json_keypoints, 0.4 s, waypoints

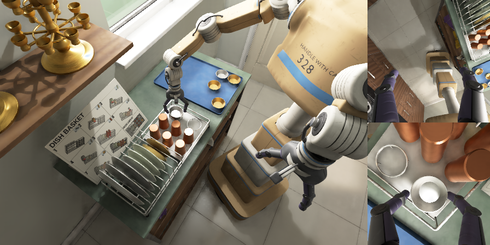R 416 -406 906, 10 22 -97, 90 -45 0, 77, tips 0 -49 146, 0 44 147. L 441 172 1338, 0 0 -100, 0 -100 0, 126, tips 0 75 146, 0 -74 147. Base. Camera 728 179 1848, -28 -45 -85, -86 52 1
{"right": {"points": [403.8, -432.2, 1022.5, 373.0, -384.3, 906.3, 459.5, -427.4, 905.8], "thumb": [0.0, -49.0, 145.8], "index": [0.0, 44.3, 146.5]}, "left": {"points": [440.9, 171.7, 1458.5, 440.6, 98.9, 1338.3, 440.6, 245.0, 1338.7], "thumb": [0.0, 74.6, 146.0], "index": [0.0, -74.1, 146.5]}, "base": [0.0, 0.0, 0.000]}

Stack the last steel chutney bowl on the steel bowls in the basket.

{"right": {"points": [404.1, -432.2, 1022.7, 368.3, -382.1, 906.6, 464.2, -429.6, 905.9], "thumb": [0.0, -52.0, 145.8], "index": [0.0, 52.0, 146.5]}, "left": {"points": [440.5, 171.9, 1458.6, 440.3, 99.0, 1338.5, 440.3, 245.1, 1338.7]}, "base": [-0.5, -0.2, 0.000]}
